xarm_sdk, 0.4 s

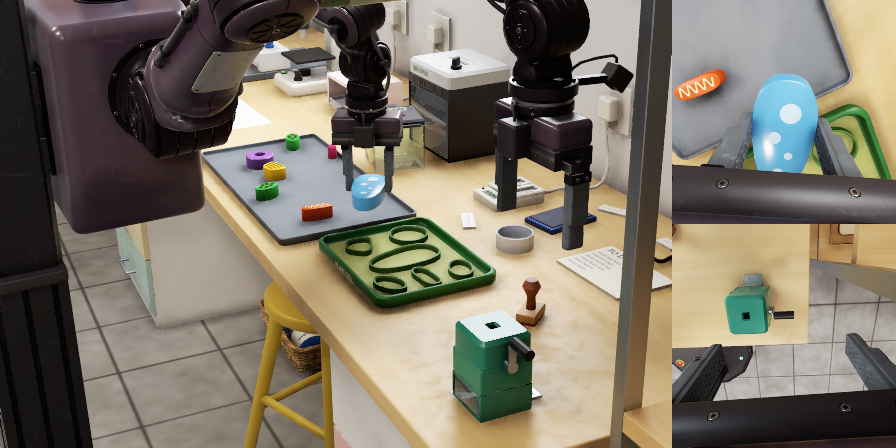R 380 -483 264, 0 0 -100, 0 -100 0, 110. L 482 136 78, 0 0 -100, 82 -58 0, 54. Base. Camera -243 -1351 713, 37 84 -39, 91 -42 -4
right.set_servo_cartesian([380.1, -482.9, 263.8, -179.9, 0.1, 0.0])
right.set_gripper_position(850)
left.set_servo_cartesian([482.3, 136.3, 78.3, 180.0, -0.3, 54.8])
left.set_gripper_position(418)
base.move(0.0, 0.0, 0.0)

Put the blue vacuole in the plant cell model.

right.set_servo_cartesian([380.2, -482.9, 263.5, -179.9, 0.1, 0.0])
left.set_servo_cartesian([478.3, 82.8, 78.5, 179.8, -0.1, 38.5])
left.set_gripper_position(340)
base.move(0.0, -0.1, 0.0)
